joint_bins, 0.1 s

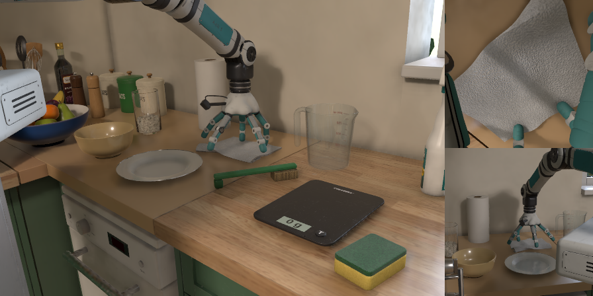R joints 40 77 46 0 60 4, 601 -446 20, -4 4 -100, 72 -69 -5, 155, tips 0 -118 127, 111 -36 130, 41 55 147, -41 56 147, -111 -36 129. Torso joints 863. Camera -507 -408 390, 95 1 -32, -1 -100 -5

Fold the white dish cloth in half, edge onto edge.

128 130 124 127 126 125 252 128 128 128 128 128 128 128 128 128 128 128 128 128 128 128 128
